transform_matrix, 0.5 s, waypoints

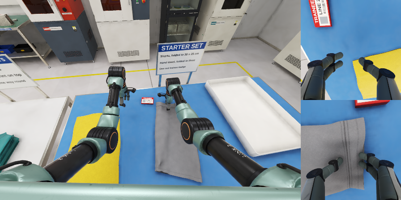R 626 -121 20, 3 0 -100, 100 -9 3, 37, tips 0 -28 145, 12 26 146, -12 26 147. L 585 177 118, 0 0 -100, -99 12 0, 38, tips 0 28 146, 12 -27 146, -12 -27 146. Base. Head 1 51. Camera 129 2 714, 62 1 -78, 2 -100 0
right matrix: 0.091 0.996 0.026 0.626 0.996 -0.091 -0.002 -0.121 0.000 0.026 -1.000 0.020; gripper: 0.037; thumb: 0.000 -0.028 0.145; index: 0.012 0.026 0.146; middle: -0.012 0.026 0.147
left matrix: -0.120 -0.993 0.001 0.585 -0.993 0.120 0.002 0.177 -0.002 0.000 -1.000 0.118; gripper: 0.038; thumb: 0.000 0.028 0.146; index: 0.012 -0.027 0.146; middle: -0.012 -0.027 0.146
base: 0.000 0.000 0.000
head: 0.018 0.897

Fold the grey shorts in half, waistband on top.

right matrix: 0.090 0.996 0.022 0.621 0.996 -0.090 -0.001 -0.120 0.001 0.022 -1.000 0.016; gripper: 0.000; thumb: 0.000 -0.004 0.137; index: 0.012 0.007 0.141; middle: -0.012 0.005 0.141
left matrix: -0.120 -0.993 0.000 0.585 -0.993 0.120 0.003 0.177 -0.003 0.001 -1.000 0.118; gripper: 0.037; middle: -0.012 -0.028 0.146
